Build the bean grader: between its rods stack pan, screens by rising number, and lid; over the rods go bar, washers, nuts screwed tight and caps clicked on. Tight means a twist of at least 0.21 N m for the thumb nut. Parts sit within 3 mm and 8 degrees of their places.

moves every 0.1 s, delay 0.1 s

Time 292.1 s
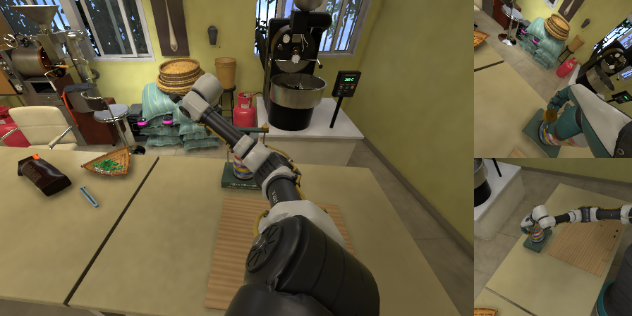C539 R472598423501600500487500599023t515527625i524565625m507566625r490543556l478542551e524589346 E438538

R533477536501498500500
R534489531
R529499524501499500500
R518509513501499500500
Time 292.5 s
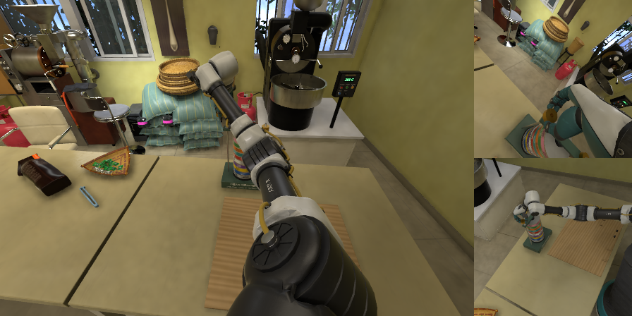C539 R484589438500600499484501599023t515527625i524565625m507566625r490543556l478542551e518579350 E438538

R508514504t502517495m499490496
R502511499
hold
hold
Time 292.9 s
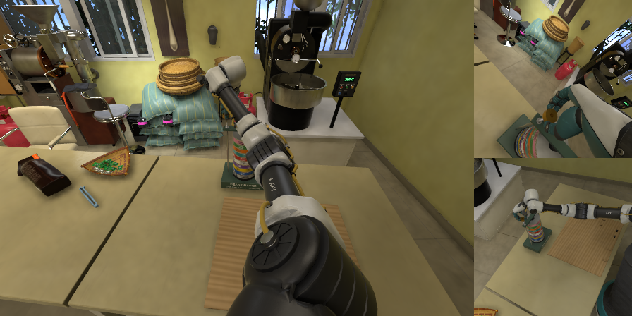C539 R488593442500600499483501599023t516527625i524565625m506566625r490543556l478542551e520579350 E438538

hold
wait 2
R501498497
R502497496
R502497496
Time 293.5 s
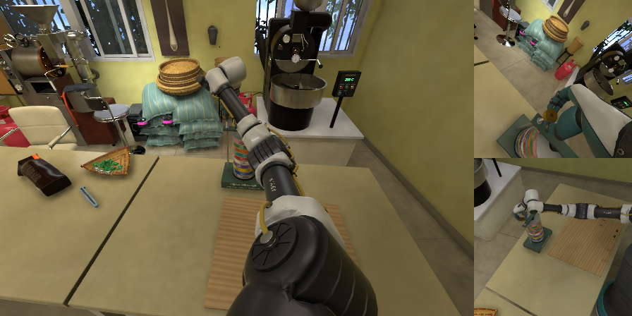C539 R488594442500600500483500599023t516527625i524565625m506565625r490543556l478542551e521579350 E438538

hold
hold
R499502497
R498505497
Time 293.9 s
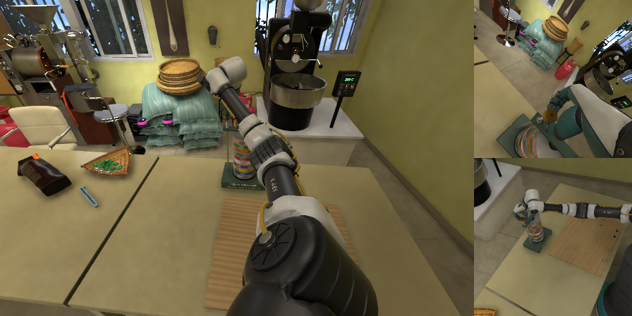C539 R489594442500600500483500599023t516527625i524565625m506565625r490543556l478542551e522579350 E438538

R498507497
R499505498
R500503498
R500500498
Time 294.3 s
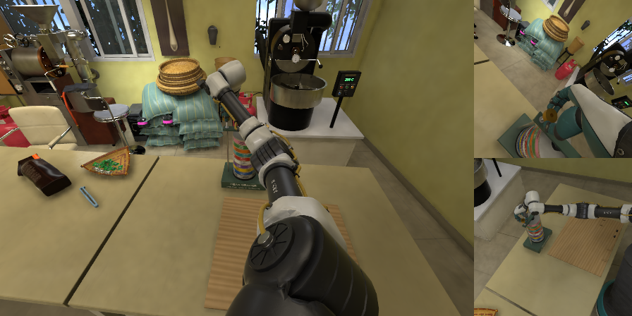C539 R488597441500600500483500599023t516527625i524565625m506565625r490543556l478542551e523580349 E438538

hold
hold
Rt500517495
hold
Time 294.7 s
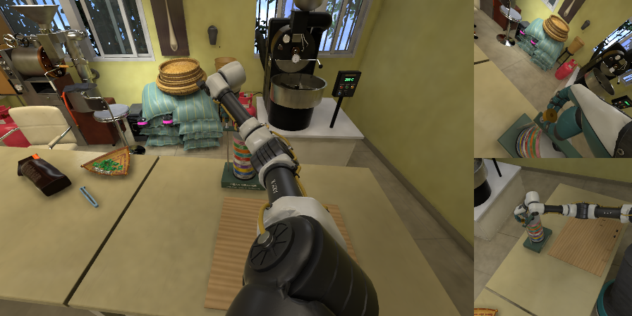C539 R488597441500600500483500599023t516527625i524565625m506565625r490543556l478542551e523581349 E438538

hold
R501499498
R501501497
R501503497
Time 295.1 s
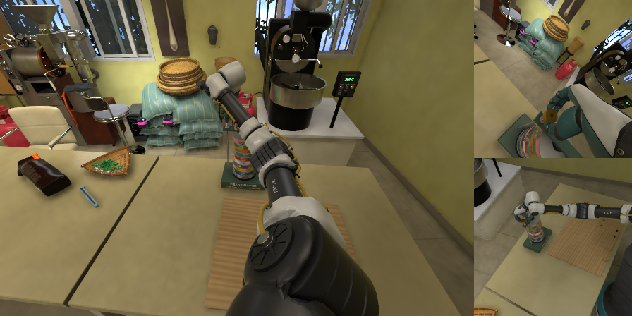C539 R488597441500600500483500599023t515527624i524565625m506565625r490543556l478542551e523581349 E438538

R501503498
R501503498
hold
hold
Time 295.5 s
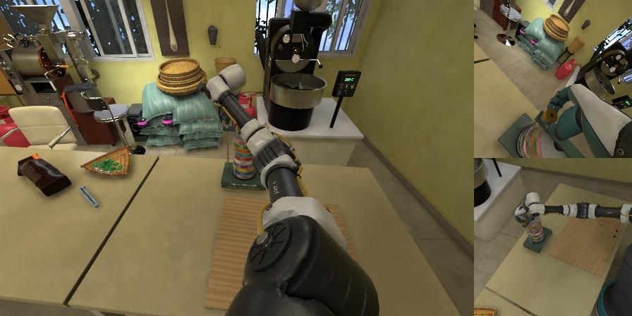C539 R488599441500600500483500599023t515527624i524565625m506565625r490543556l478542551e524581349 E438538

hold
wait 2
R500502498
R500507498
R500510497
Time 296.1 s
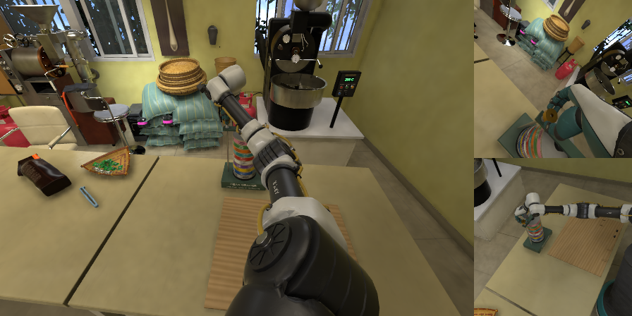C539 R488600441500600500483500599023t515527624i524565625m506565625r490543556l478542551e525581349 E438538

R500509498
R500505498
hold
R500498497
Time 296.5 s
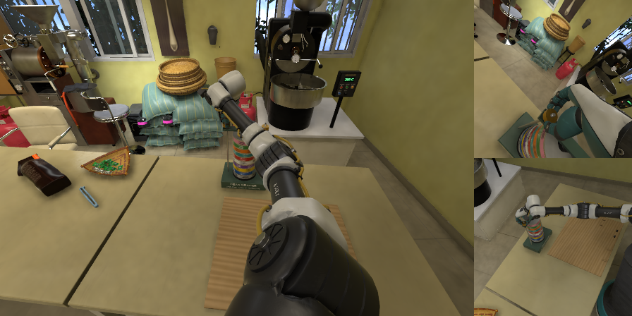C539 R488604441500600500483500599023t515527624i524565625m506566625r490543556l478542551e526583348 E438538

hold
hold
Rt501509498i500496499m500495498
R500497498t500499500i500499500m500499500
R500497500501500500500t500498500i500502500m500502500
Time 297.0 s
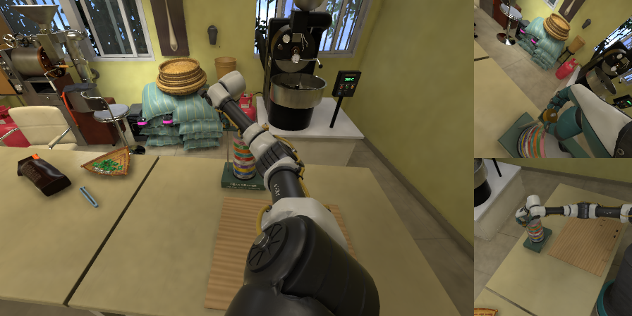C539 R488604441500600500483500599023t515527624i524565625m506566625r490543556l478542551e526583348 E438538

R500498503503500500500t500496500i500504500m500504500
R500499505504500500500t500491500i500511500m500511500r500499502l500499502
R500500507503500500500t500483499i500518500m500517500r501497503l500499504
R499500507503500501500t500484499r500498506l500499503
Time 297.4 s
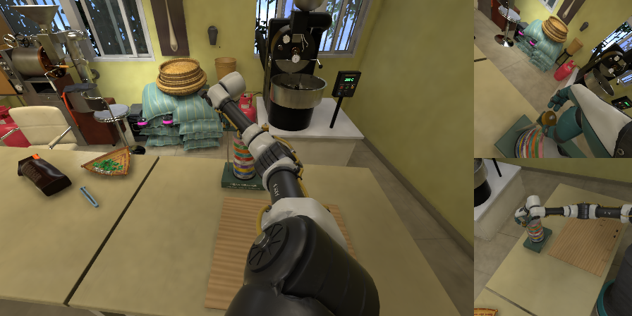C538 R488604444500600504483497599040t515518625i524572625m506573625r490542557l478541552e525583349 E438538

R499500506503500501500t500487499r500499504l501499505
R500499503t500498500r500500503
Rt500503500r500500502l501499504
R500497498501500500500t500505500m501500500r500500502
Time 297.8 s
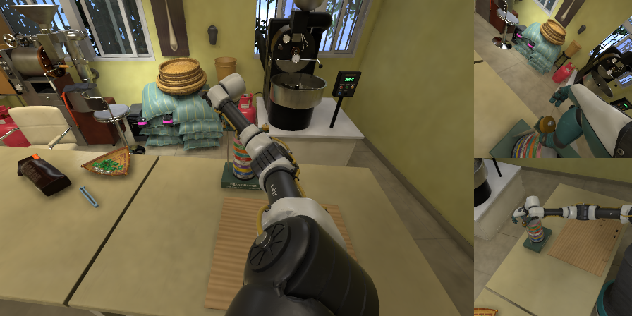C539 R488605446499600506483494598065t515505624i524584625m506584625r490540562l479540557e523583348 E438538

Rt500505500r500500502
R501498498r500500502l500500501
Rt501505500r500500502
Rt501506500r500500502
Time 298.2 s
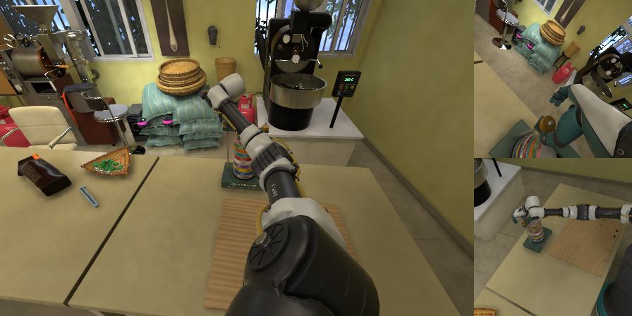C538 R488605446499600507483493598063t515506624i524584625m507584625r490540564l479539559e523584348 E438538

R499498499
R496498499t500506501
R493498499t500507501
R492498499
